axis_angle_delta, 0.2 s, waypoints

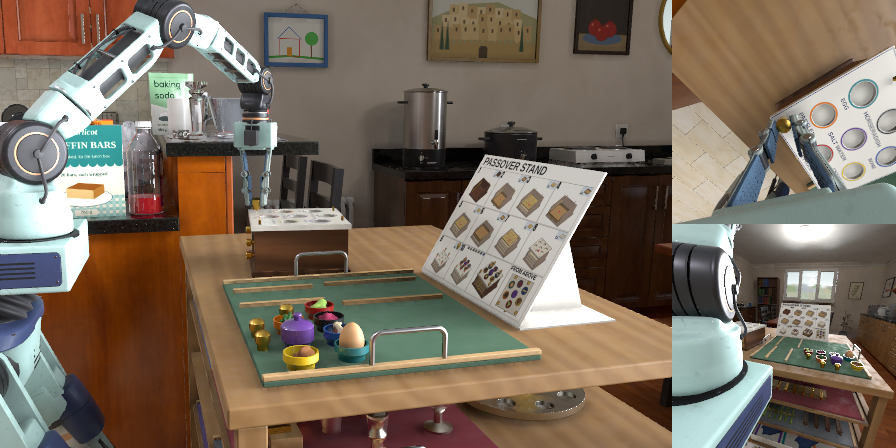R 466 399 149, -1 0 -100, 94 -35 -1, 23. Base. Camera 277 -1269 376, 22 96 -17, 97 -23 1

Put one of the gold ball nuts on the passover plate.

position: 0.3 0.2 0.1; rotation: 0.00 -0.02 -1.00 26.5; gripper: 0.0
base: 0.0 0.0 0.0
